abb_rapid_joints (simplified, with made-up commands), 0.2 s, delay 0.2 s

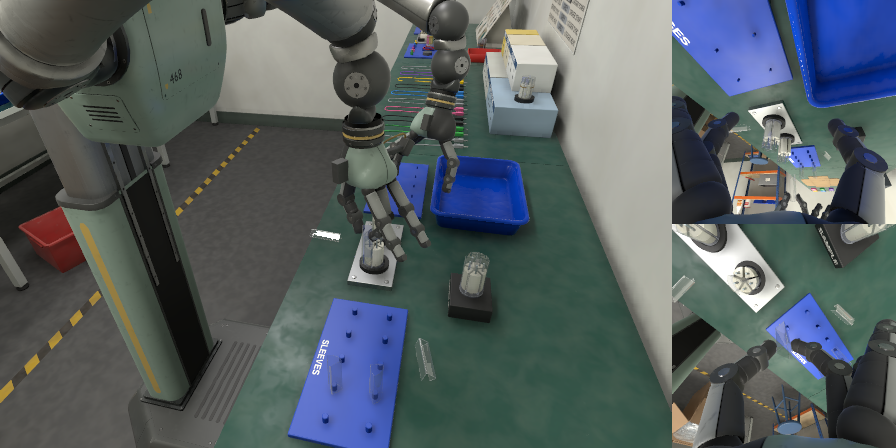R joints 119 23 -121 118 -65 12 -144, 462 -119 161, 5 -7 -100, 82 -57 8, 15, tips 0 -18 145, 23 99 133, 0 15 147, -23 93 137. L joints 96 42 -107 93 -65 22 -59, 529 165 106, -15 -34 -93, 92 -39 0, 105, tips 0 62 145, 23 -102 129, 0 -61 147, -23 -102 129. Torso joints 732. Base. Camera 560 -671 568, -21 79 -58, 97 24 -3
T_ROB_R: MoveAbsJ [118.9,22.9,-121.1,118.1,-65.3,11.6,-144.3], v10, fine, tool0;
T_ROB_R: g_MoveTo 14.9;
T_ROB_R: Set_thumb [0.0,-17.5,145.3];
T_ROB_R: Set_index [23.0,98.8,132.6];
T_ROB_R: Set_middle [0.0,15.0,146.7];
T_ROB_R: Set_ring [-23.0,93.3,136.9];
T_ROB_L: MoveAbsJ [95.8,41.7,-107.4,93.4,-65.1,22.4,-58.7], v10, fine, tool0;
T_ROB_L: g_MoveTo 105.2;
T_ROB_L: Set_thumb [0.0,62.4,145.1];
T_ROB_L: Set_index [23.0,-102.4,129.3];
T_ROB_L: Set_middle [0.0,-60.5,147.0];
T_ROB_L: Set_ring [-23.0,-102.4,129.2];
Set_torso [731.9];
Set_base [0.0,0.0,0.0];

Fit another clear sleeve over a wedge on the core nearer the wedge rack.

T_ROB_R: MoveAbsJ [116.5,14.0,-118.3,109.8,-66.2,16.5,-143.4], v200, fine, tool0;
T_ROB_R: g_MoveTo 0.0;
T_ROB_R: Set_thumb [0.0,-15.0,144.5];
T_ROB_R: Set_index [23.0,98.8,132.8];
T_ROB_R: Set_middle [0.0,10.8,145.7];
T_ROB_R: Set_ring [-23.0,97.6,132.6];
T_ROB_L: MoveAbsJ [95.8,41.7,-107.3,93.5,-65.1,22.5,-58.6], v10, fine, tool0;
T_ROB_L: g_MoveTo 106.0;
T_ROB_L: Set_thumb [0.0,62.8,145.0];
T_ROB_L: Set_index [23.0,-102.3,129.4];
T_ROB_L: Set_middle [0.0,-61.3,146.9];
T_ROB_L: Set_ring [-23.0,-102.3,129.3];
